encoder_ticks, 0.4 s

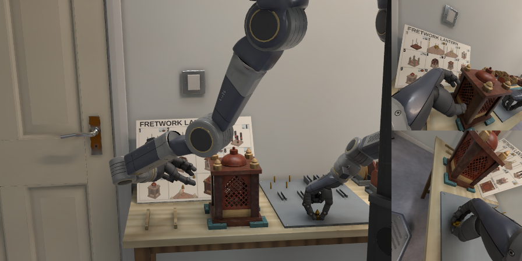R joints 24 -31 -8 95 35 -43 -70, 283 -147 15, 0 0 -100, 86 51 0, 7, tips 16 35 124, 24 55 125, 6 59 125, -10 40 63, -21 39 57. L joints 22 38 8 23 65 -93 -60, 501 165 144, -35 -80 -49, -84 51 -22, 51, tips 15 -14 125, 24 -80 126, 6 -80 126, -10 -40 66, -21 -39 59. Torso joints 770. Base. Camera -661 887 581, 82 -53 -21, -54 -84 -3
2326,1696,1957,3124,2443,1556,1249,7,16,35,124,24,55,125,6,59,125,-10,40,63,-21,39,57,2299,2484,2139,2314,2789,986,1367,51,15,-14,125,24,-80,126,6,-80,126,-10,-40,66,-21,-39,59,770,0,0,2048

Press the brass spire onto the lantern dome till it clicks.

2340,1672,1939,3217,2391,1499,1306,0,16,48,120,22,49,123,6,49,121,-10,40,59,-21,39,54,2299,2484,2139,2313,2789,986,1366,51,15,-14,125,24,-80,126,6,-80,126,-10,-40,66,-21,-39,59,771,0,0,2048
